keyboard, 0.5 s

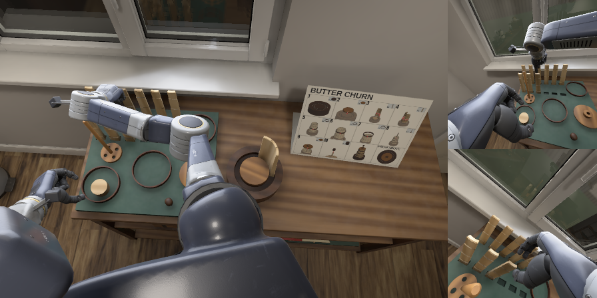R -373 936 540, 0 100 0, 6 0 100, 31, tips 15 24 125, 24 70 126, 7 70 125, -10 41 66, -21 39 59. L -391 829 236, 38 91 19, 46 0 -89, 29, tips 15 -16 124, 15 -77 126, 6 -43 74, -10 -40 66, -21 -39 59. Base. Camera 1195, 0 92 39, 100 0 0

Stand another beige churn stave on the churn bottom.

R> f18 w2
